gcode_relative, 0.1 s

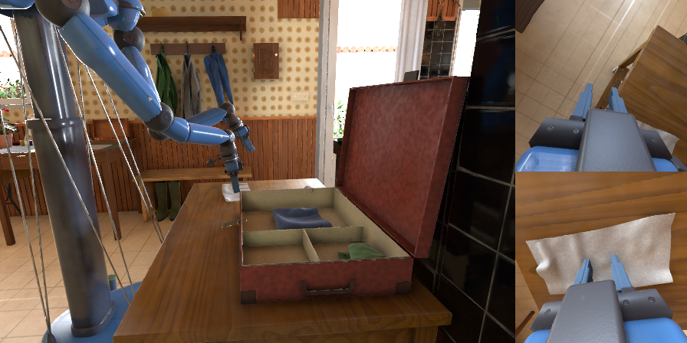R 473 174 16, 15 2 -99, 11 -99 0, 36. L 544 408 150, 47 18 -86, 36 -93 0, 32. Base. Camera 505 -1019 388, 5 97 -24, 100 -6 -2

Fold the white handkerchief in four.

T1 G91 G1 X0.4 Y-0.8 Z0.0 A0.0 B0.0 C0.0 S26.1
